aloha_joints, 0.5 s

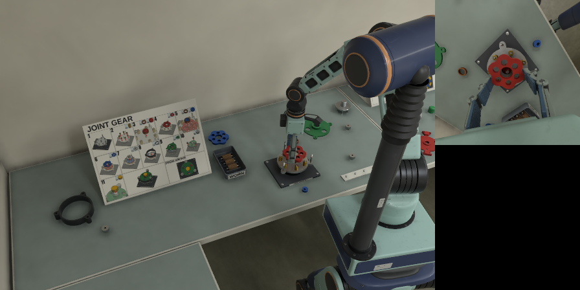R joints 9 39 37 114 -37 39 -24, 449 157 99, 1 0 -100, -97 25 -1, 80. Torso joints 395. Base. Camera -698 600 1224, 73 -10 -67, -16 -99 -2
[0.152, 0.679, 0.638, 1.985, -0.650, 0.682, -0.421, 0.58, 0.395, 0.000, 0.000, 0.000]

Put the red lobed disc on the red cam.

[0.132, 0.704, 0.613, 1.986, -0.672, 0.655, -0.403, 0.50, 0.395, 0.000, 0.000, 0.000]
